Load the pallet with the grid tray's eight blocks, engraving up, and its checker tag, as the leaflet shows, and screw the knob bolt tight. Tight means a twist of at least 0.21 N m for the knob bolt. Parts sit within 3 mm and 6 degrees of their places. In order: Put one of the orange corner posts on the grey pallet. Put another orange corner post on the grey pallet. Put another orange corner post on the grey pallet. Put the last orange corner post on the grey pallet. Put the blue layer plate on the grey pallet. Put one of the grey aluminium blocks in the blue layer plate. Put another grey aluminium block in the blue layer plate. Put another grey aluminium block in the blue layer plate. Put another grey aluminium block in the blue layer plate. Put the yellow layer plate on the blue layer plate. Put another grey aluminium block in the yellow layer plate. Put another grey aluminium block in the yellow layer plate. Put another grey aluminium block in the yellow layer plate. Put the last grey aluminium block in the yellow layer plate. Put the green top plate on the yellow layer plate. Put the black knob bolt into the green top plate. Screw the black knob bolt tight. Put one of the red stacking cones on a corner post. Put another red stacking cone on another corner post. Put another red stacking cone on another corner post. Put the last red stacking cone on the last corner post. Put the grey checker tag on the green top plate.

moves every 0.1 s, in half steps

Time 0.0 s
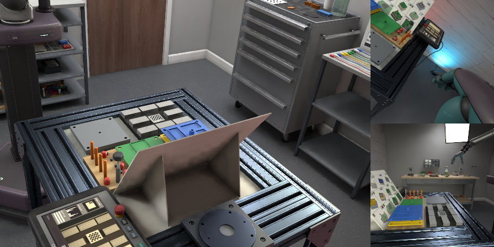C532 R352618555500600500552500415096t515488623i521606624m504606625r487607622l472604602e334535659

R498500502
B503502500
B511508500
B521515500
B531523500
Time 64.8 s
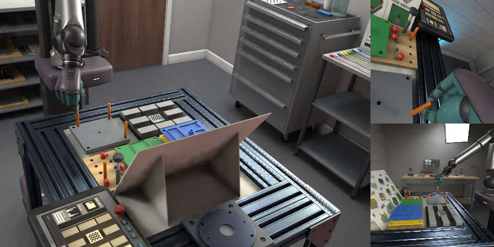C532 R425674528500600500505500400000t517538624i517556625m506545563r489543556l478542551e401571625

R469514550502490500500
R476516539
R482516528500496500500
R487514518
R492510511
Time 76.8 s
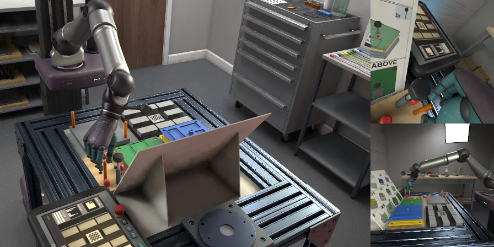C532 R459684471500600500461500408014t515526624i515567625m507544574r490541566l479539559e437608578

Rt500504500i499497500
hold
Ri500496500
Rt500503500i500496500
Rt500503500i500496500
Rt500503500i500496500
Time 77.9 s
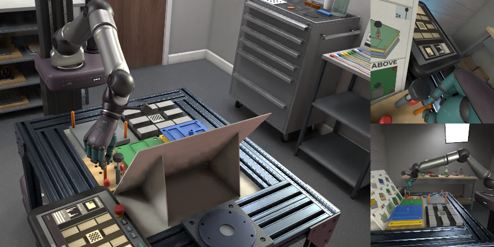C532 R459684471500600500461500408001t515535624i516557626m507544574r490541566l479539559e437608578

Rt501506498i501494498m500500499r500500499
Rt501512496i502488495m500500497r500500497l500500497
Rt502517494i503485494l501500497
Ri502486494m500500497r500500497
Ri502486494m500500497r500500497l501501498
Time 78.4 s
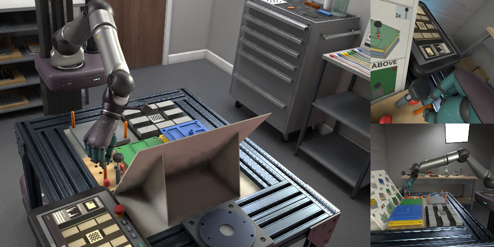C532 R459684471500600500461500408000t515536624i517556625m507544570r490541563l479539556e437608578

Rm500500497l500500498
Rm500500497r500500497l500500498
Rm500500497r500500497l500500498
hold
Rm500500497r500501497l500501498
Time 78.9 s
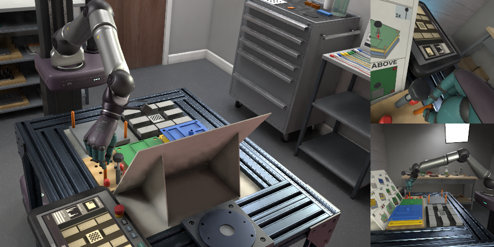C532 R459684471500600500461500408000t515536624i518555625m507544566r490541559l479540553e437608578

hold
R498496500t503510497i500491497m500501497l500501498
R498492502t502506498i499495498r499501498
R498488502l500501499
R498482502r499501499
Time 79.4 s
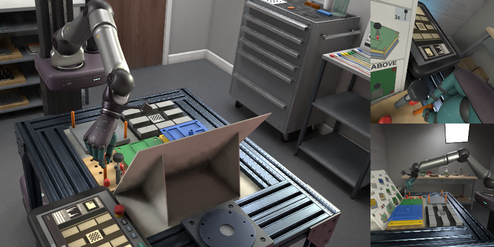C532 R459683471500600500461500408000t516536624i516556625m507545563r490542556l478541551e437608578

R499476504m500500501r500501500
R498472502
R498468502t501507498i501493498
R495466503500498500500m500500499
R495466509500496500500t501508498i501492497
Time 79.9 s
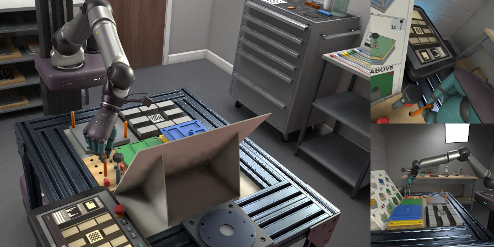C532 R459678471500600500461500408000t516536624i516557625m507545564r490543556l478542551e436606579

R487470522500492500500
R479478537500484500500i502491497
R470486554500478500500t501509497
R462492567500472500500
R457494577500468500500i501490497
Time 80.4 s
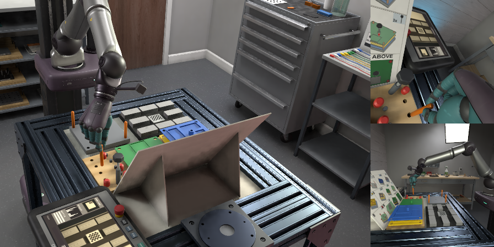C532 R454674480500600500473500404000t516537624i517557625m507545563r490543556l478542551e431596586

R454496578500466500500t501509497
R454496578500466500500i501489496
R453498576500468500500t501510497
R453500574500468500500
R455502574500470500500t500511497
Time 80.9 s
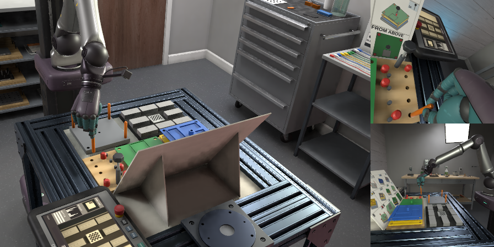C532 R445674495500600500496500400000t516536624i516556625m507545562r490543556l478542551e419583597

R460504567500472500500
R465508560500478500500
R473512549502484500500
R479516537
R486514526
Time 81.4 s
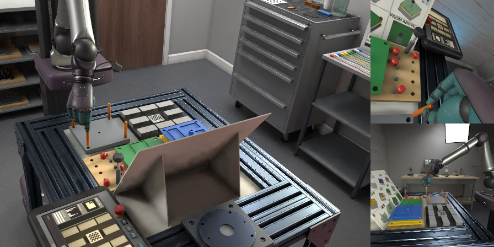C532 R440676505500600500509500400000t516537624i516556625m507545562r490543556l478542551e411578604

R489512519
hold
hold
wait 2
R498500502
R497502504498498498500
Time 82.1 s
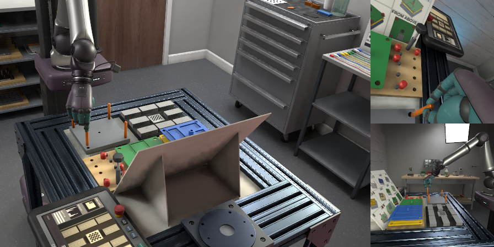C532 R439677507500600500509500400000t516537624i516556625m507545562r490543556l478542551e410577605

R497504504496498497500
R497504504494500497500
R498504502494500497500
R500504502494500497500
R500504502495500495500
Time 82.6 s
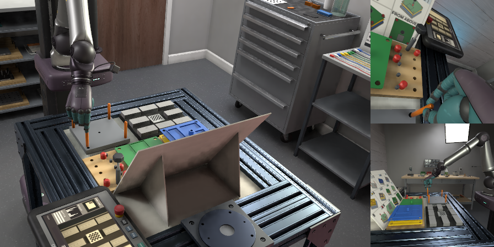C532 R439678507501600497510497401000t516537624i516556625m507545562r490543556l478542551e410577606

R499504504
hold
hold
hold
hold
R498502502
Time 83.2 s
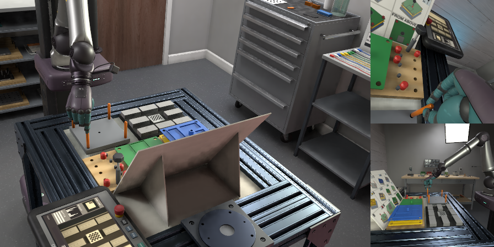C532 R439679508503600496510495401000t516537624i516556625m507545562r490543556l478542551e411577606

hold
R498504502
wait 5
R498500502
hold
R498502502
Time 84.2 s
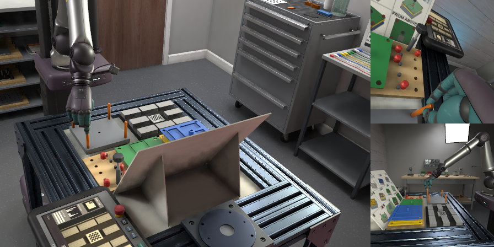C532 R439680508503600496510495401000t516537624i516556625m507545562r490543556l478542551e411577606

R500502500
R500502500
R500502500
hold
R498500502
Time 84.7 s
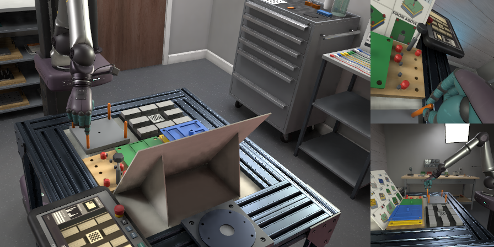C532 R439680508503600496510495401000t516537624i516556625m507545562r490543556l478542551e411577605

hold
hold
hold
R498500502
R498502502
R498504502
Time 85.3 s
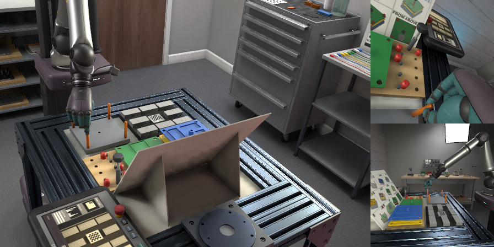C532 R439681508503600496510495401000t516537624i516556625m507545562r490543556l478542551e411577605

R498506502t499510497i502489496
R498508502
R498508502
R500508502t501511496
R500508502i502488495
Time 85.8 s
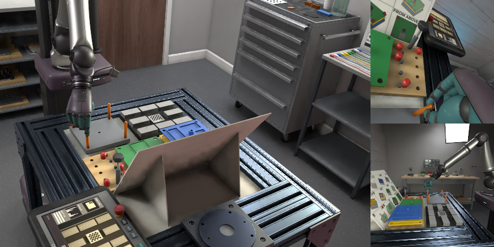C532 R439682508503600496509495401000t513537624i516556625m507545562r490543556l478542551e412578604

R500508502
R500508502t503511496
R500508502t503509497i501492497r500501499
R498508502t503507498i501495498
R498508502t502506498
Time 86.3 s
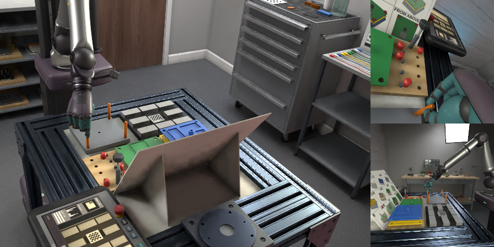C532 R439684508503600495510495401000t514537624i516556625m507545563r490543556l478542551e413578604

R496508501t502508498i501492498
R496508501t502509497i501490497
Rt502511497i501489496
Rt502513496i502487495
Rt503514495i503486494
Rt503515494i503485494
hold
Rt502515495
Rt502511497i501489496
R498504502t501504499i500496499
Rt500499500i500501500
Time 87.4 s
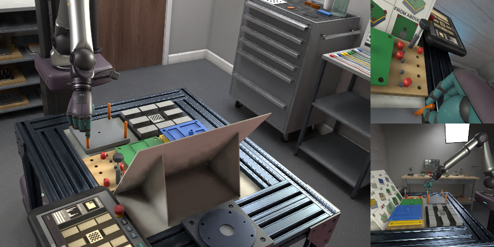C532 R439684508503600495510495401000t515537624i518555625m507545562r490543556l478542551e413578603

R497502504t500497500i500503500
R497500504t500495500i500505500
Rt500491500i499510500m500499505r500498504l500498504
Ri498510500m500499506r500499503l500499503
Ri498506500m499501507r500498507l501498506
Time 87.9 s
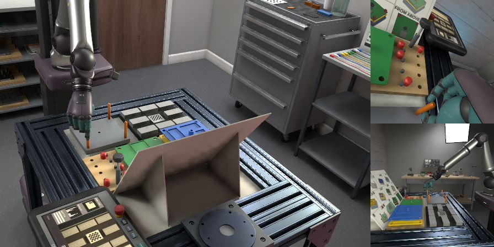C532 R439684508503600496510495401012t515528624i517565625m507544566r490542559l478540553e413578604

R498498500m499500506r500499504
Rm500500505r500500504l500500503
Rt500500501m500499504r500500502l500500502
Rm500500502r500500502l500500502
Rm500500502
Rm500500501r500500502
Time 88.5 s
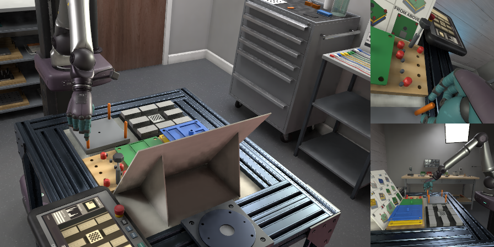C532 R439684508503600496510495401015t515526624i515568625m506544573r490541564l479539559e413578604

R498496502r500499501l500500501
R500490502r500499501
R500482500
R500474500
R502464500
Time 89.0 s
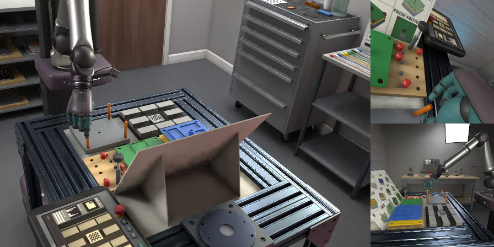C532 R439682508503600496510495401014t515526625i515568625m506543574r490540566l478539560e412578605

R506458503
R518458505500498500500
R531464508500494500500
R553472512500490502500
R575480515502486502500
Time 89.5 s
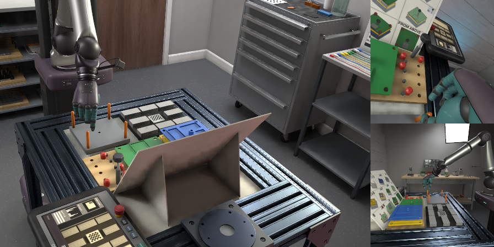C532 R445675509502600496513495401014t515526625i515568625m506543574r490540566l478539560e411576608

R595486516502484502500
R607492517502482500500
R613494518502482500500e528512486
R614492520502482500500
R614492522502480500500
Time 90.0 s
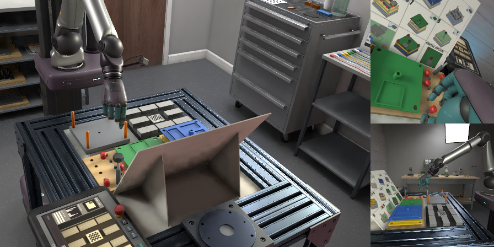C532 R467673512502600497525497403014t515526625i515568625m506543574r490540566l478539560e416578606

R612494524502480500500
R611494526500480502500
R611496528500480502500
R613492528502480500500
R614492524502482500500
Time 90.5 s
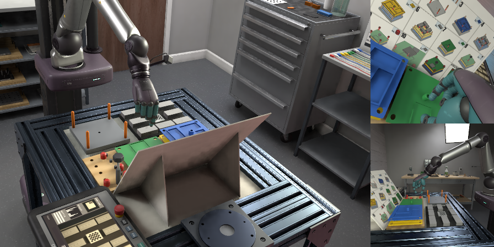C532 R488672517501600498537498407014t515526625i515568625m506543574r490540566l478539560e424582604

R612492522502482500500
R614494522502482500500
R608494523500482500500
R602496523500484500500
R588500523500488500500
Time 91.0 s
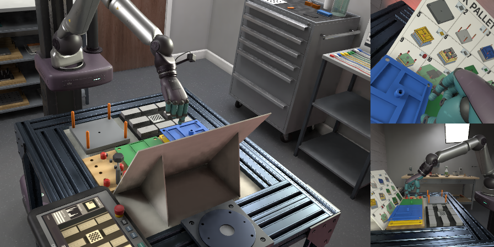C532 R510671521500600500548500412014t515526625i515568625m506543574r490540566l478539560e433588600

R574506521500490500500
R558512516
R545514512
R531512508
R520508503
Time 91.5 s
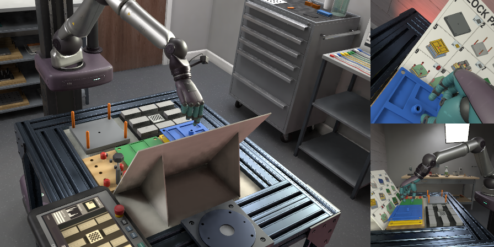C532 R523673524500600500552500415014t515526625i515568625m506543574r490540566l478539560e440593599

hold
R504502501
hold
hold
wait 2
Rt500496500i500506501m500500504
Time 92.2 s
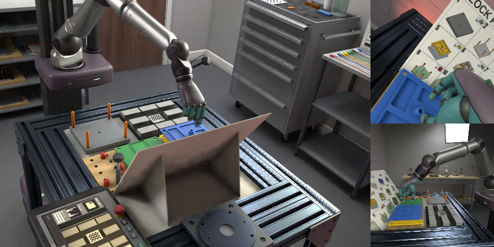C532 R525674524500600500552500415014t515526625i515568625m506543574r490540566l478539560e441594598

Rt500484502i500518502m499504521
Rt500471501i503526501m498527543
Rt500467498i507531498m498548546
Rt500475496i506519498m500553529
Rt500487497i506512498m502540510
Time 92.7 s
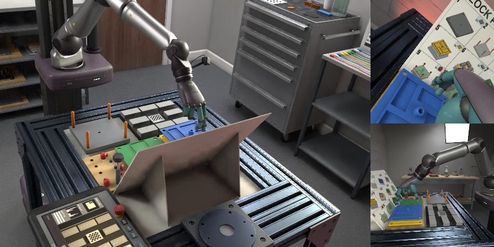C532 R524674524500600500552500415092t515491624i521603625m505592626r490540566l478539560e441594598

Ri503504499m502521500
hold
hold
Rt500506502i500493501m500493500
R496500499t500512501i500488501m500488500
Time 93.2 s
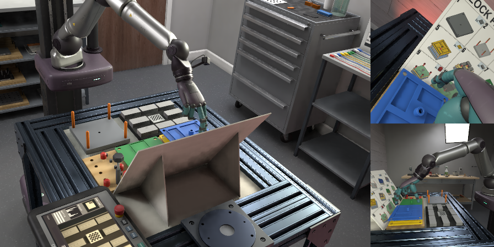C532 R524674524500600500552500415096t515490624i524601625m506602625r490540566l478539560e441594598

R496504501i500487500m500488500
R496508501t500511500i500489500m500488500
R496510501t500510500i500489500m500488500
R496512499t500513500i500487500m500488500
R496512499t500512500i500489500m500488500
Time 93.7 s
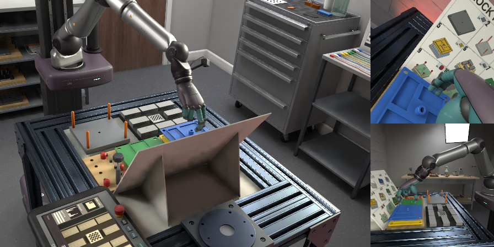C532 R524676524500600500552500415058t515509625i524581625m506583625r490540566l478539560e441594598

R496514499t500511500i500488500m500488500
R494518501t500510500i500495500m500489500
R494522501t500509500i500495500m500495500
R496524501t500499500m500499500
R498526500t501504499i500493499m500497499r500500499l500500499
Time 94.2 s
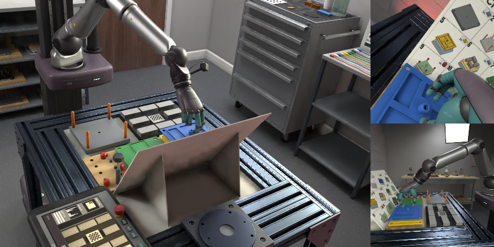C532 R524681524500600500552500415038t515520625i524572626m506572625r490540566l478539560e442595598

R500524500t500502500i500499500m500498500r500500501l501500500
R500522500t501510498i500497499m500496499r500500499l500500499
R498514500t500501500i500500501m501500500r500500501l501500500
R498510500i500501500m500501500
Rt499497501l500500501
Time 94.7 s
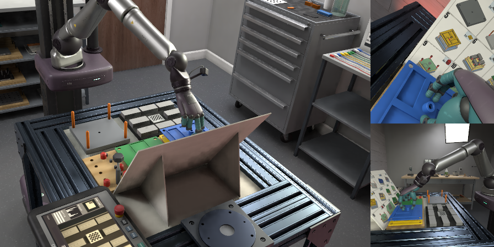C532 R524684524500600500552500415030t515524624i524569626m507569625r490540566l479539559e444597597

Ri500501500
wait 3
Rt500505500i500494500m500496501
hold
Rt500505500i500494500m500495500
Rt500505500i500494500m500494500
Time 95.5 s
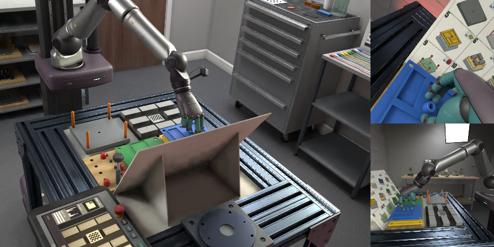C532 R524685524500600500552500415024t515527624i524565626m506567626r490540566l479539560e444597597

Rt500504500i500494500m500494500
Rt500504500i500494500m500495500
Rt500504500i500494500m500494500
Rt500505500i500494500m500494500
Rt500501499i500498499m500499499
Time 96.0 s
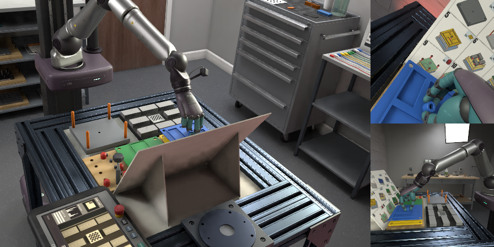C532 R524685524500600500552500415012t515532625i524558626m506559626r490540566l479539560e444597597

Rt501507498i499496498m500497498r500500499l500500499
Rt501514495i498494497m500495496r500500497l500500497
Rt502519494i498492497m500492496l501500497
Rr500500497
Ri498491497r500500497l501501498
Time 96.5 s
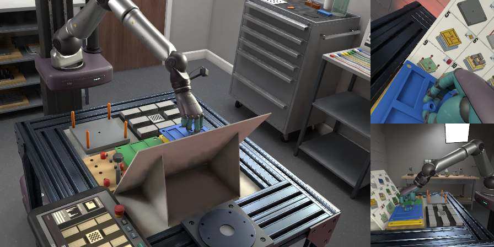C532 R524685524500600500552500415009t515534624i524557625m506559625r490540563l479539557e444597597

Rt501516495r500500497l500500498
Rr500500497l500500498
Ri498492497r500500497l500500498
R498496502
Rr500501497l500501498
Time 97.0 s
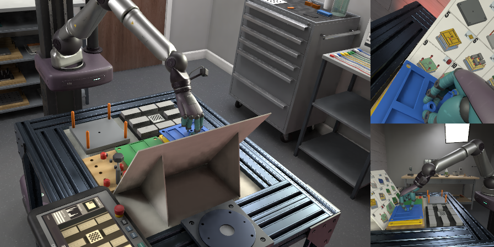C532 R524685524500600500552500415009t515533624i524556625m506559625r490540559l479540554e444597597

hold
hold
R498494502r499501499l500501498
hold
R498490502
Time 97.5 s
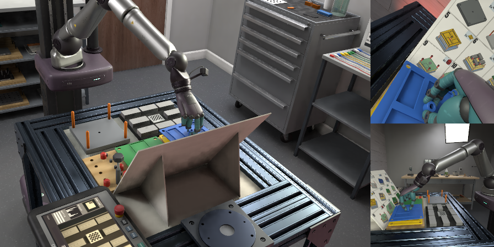C532 R524685524500600500552500415009t515533624i524556625m506559625r490541557l478541551e444597597

R496488501r500501499
R496482501
R496480501
R496474499
R496470499
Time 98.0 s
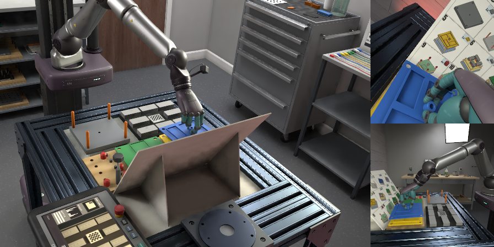C532 R524682524500600500552500415009t515534624i524556625m506559625r490542556l478542551e443596598

R496466499
R496462499
R494460499
R492460501
R484464502
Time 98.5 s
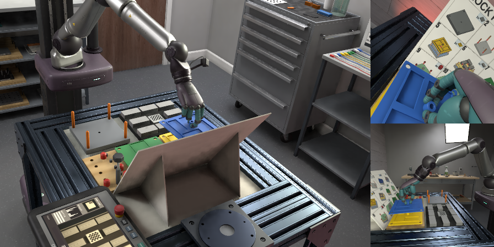C532 R523675524500600500552500415009t515534624i524556625m506559625r490542556l478542551e441594599

R473470504
R457478506
R440484508500502500500
R428486508
R420490507
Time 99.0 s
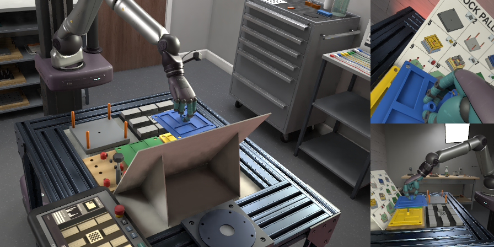C532 R515671525500600499551499414009t515534624i524556625m506559625r490542556l478542551e434588601

R416494508502502500500
R414496508
R412496506502502498500
R414498506500502498500
R414496506
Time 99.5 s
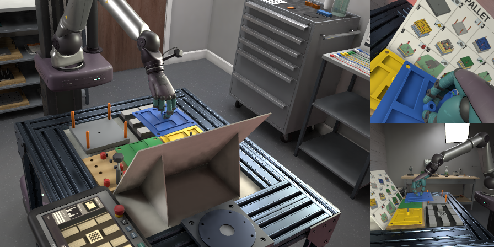C532 R500670526500600500551500414009t515534624i524556625m506559625r490542556l478542551e424581605

R414496508500502500500
R412498508t503516494r500501499
R412500508500502500500
R412500508
R412500508500502500500
